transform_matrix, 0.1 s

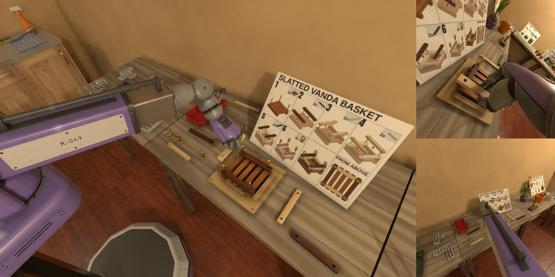R 553 -355 902, 1 2 -100, -22 -98 -3, 15, tips 15 32 123, 24 61 123, 7 62 123, -9 30 73, -18 31 66. Base. Camera 129 -619 1485, 51 45 -73, 53 -83 -14
matrix: 0.976 -0.218 0.010 0.553 -0.218 -0.976 0.025 -0.355 0.004 -0.026 -1.000 0.902; gripper: 0.015; thumb: 0.015 0.032 0.123; index: 0.024 0.061 0.123; middle: 0.007 0.062 0.123; ring: -0.009 0.030 0.073; little: -0.018 0.031 0.066
base: 0.000 0.000 0.000

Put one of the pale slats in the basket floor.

matrix: 0.976 -0.219 0.006 0.537 -0.219 -0.976 0.020 -0.368 0.002 -0.021 -1.000 0.907; gripper: 0.000; thumb: 0.015 0.035 0.122; index: 0.024 0.060 0.123; middle: 0.006 0.061 0.123; little: -0.017 0.032 0.067
